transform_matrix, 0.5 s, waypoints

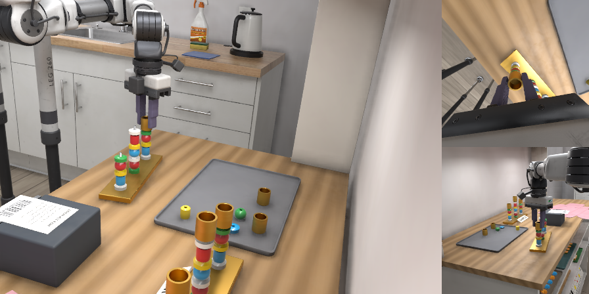R 529 129 115, 0 1 -100, 99 -10 0, 27. Base. Camera 1141 -587 436, -45 81 -37, 85 52 9
matrix: 0.100 0.995 0.004 0.529 0.995 -0.100 0.007 0.129 0.008 0.003 -1.000 0.115; gripper: 0.027
base: 0.000 0.000 0.000

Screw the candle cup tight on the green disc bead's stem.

matrix: 0.755 0.655 -0.007 0.529 0.655 -0.755 0.004 0.128 -0.003 -0.007 -1.000 0.115; gripper: 0.042
